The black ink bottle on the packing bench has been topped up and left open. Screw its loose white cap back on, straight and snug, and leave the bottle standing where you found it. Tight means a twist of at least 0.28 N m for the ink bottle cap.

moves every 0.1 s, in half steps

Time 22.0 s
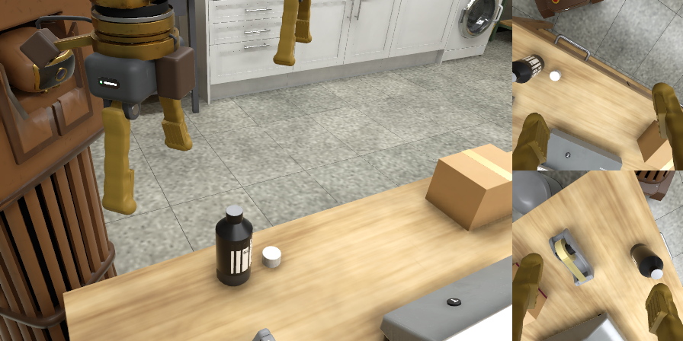C534 R474559337500600500531500595100e403468348 L515551409500600500531500595100e448476452

R496500501 L494500503
R497504503499496496500 L497504497
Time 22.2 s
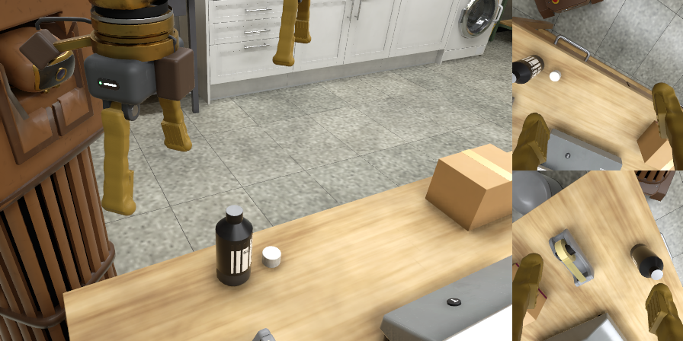C534 R474560337500600500531500595100e403468348 L515551409500600500531500595100e448476452

R497512506497488489496 L496514490500498500490
R496528513495474477500 L493536476500494500500
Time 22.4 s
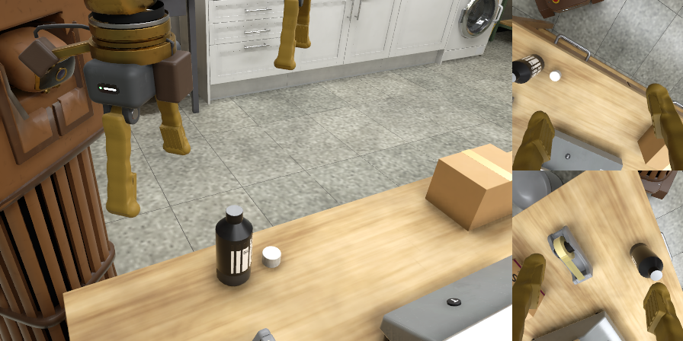C534 R474561337502600499528500596096e402468348 L515552409500600501531500595090e449476451

R495546518492460463496 L489560460499490499490
R495566527494450450500 L488584445499486499500
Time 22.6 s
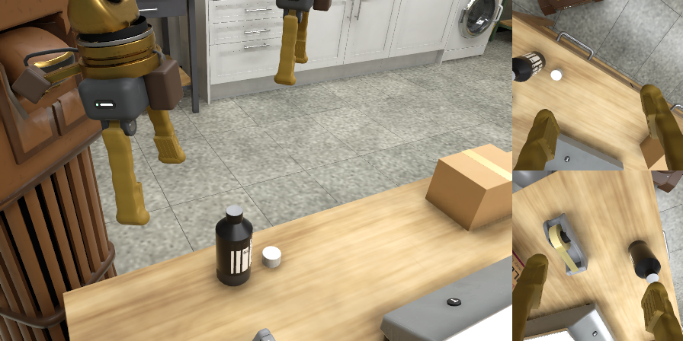C534 R474566339516599498514500599092e400467348 L514558404500600500527500596080e450478448

R497578537497446442496 L486600433500484500490
R496586542501446441500 L487610426500484500500e559596435
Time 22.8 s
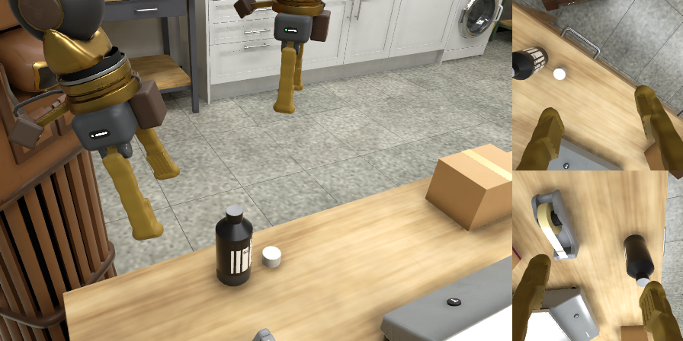C534 R474574342534594501496500600088e398467345 L513568398500600501522499598071e451482443

R494588545505450439497 L487614423499484499491e567606446
R495588547511456439500 L487614423499484499500e570616455
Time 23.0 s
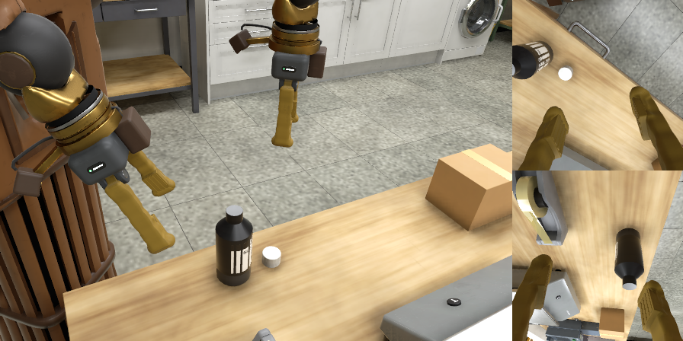C534 R474582346549586510481500598085e400469340 L513578391500600501517499599062e455489438

R496586548514462439500 L486614425499484499500e567626454
R505584548518468441500 L484618429499484499500e562636457
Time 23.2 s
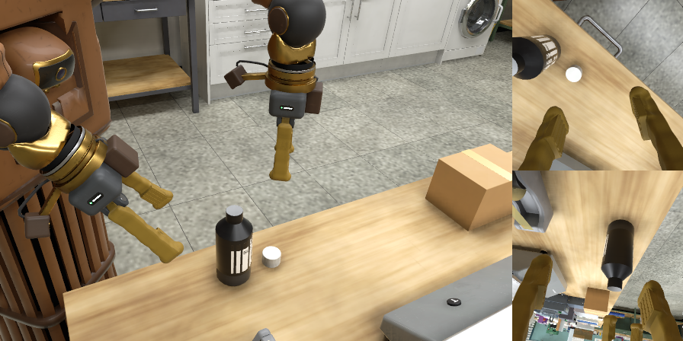C534 R474588349560578517472500596085e406475332 L512586386500600501513499599062e459497435

R512582550521474444500 L487620438499486499500e554642461
R519572546522478448500 L489614455499486499500
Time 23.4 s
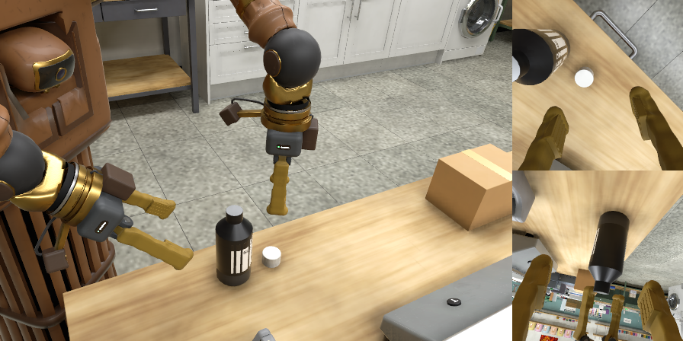C534 R476595353570566527464500593085e415486324 L511597379499600501509499600062e463506431

R525558540521484455500 L492600469499488499500e536630474
R524540530515490466500 L490578484499490499500
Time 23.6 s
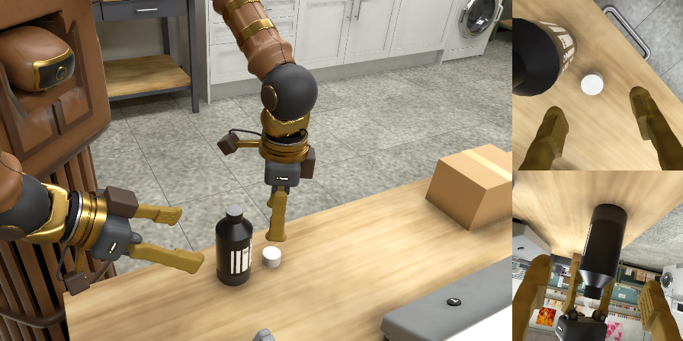C534 R479602358578550537458500591085e421500316 L510609375499600501504499600062e465514429

R519524520510494476500 L493552496
R513512513506496486500 L494528503497496497500
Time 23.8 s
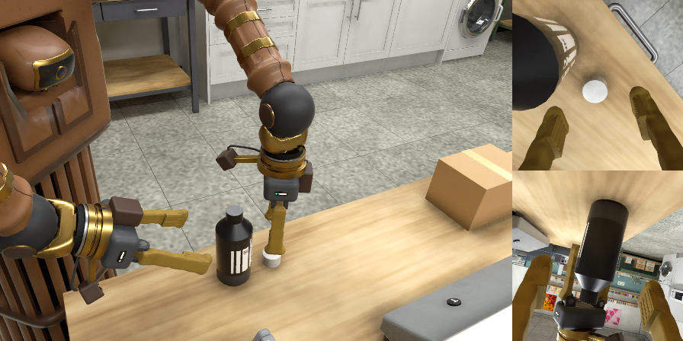C534 R481603359581544539456500590085e424507313 L510614375499600501502499600062e467519428

hold
hold
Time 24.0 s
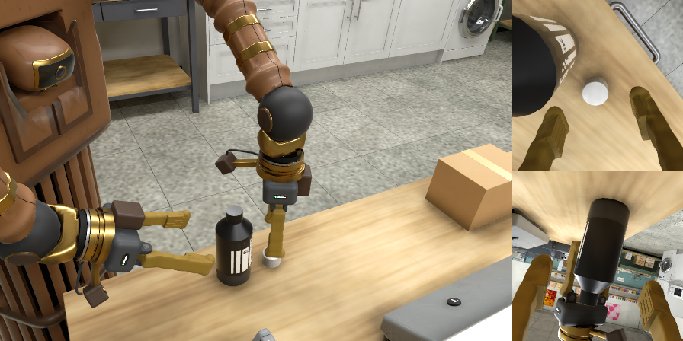C534 R481604359581542540456500590085e424510312 L510615374500600500501500600062e467519428

hold
hold
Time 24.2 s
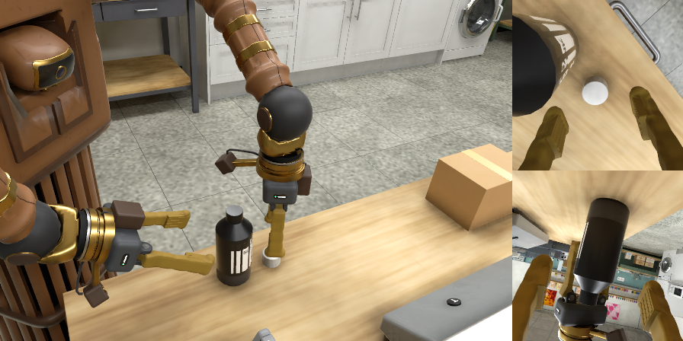C534 R481604360581542540456500590085e424510312 L510615375500600500501500600062e467519428

L494498503
hold
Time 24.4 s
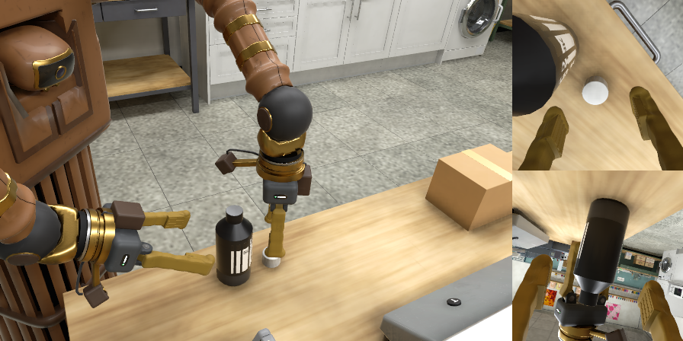C534 R481604360581542540456500590085e424510312 L510615374500600500501500600062e467519428

hold
R494498506
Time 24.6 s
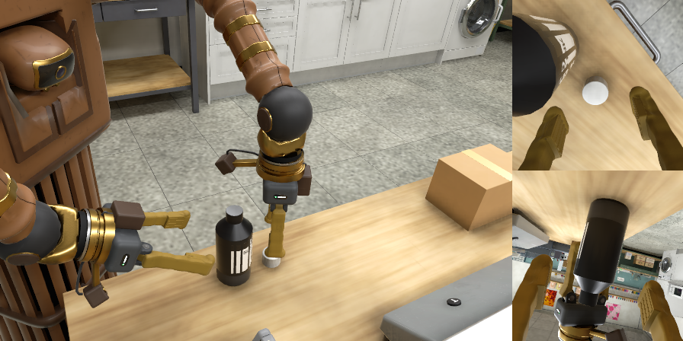C534 R481604360581542540456500590085e424510312 L510615375500600500501500600062e467519428

hold
hold
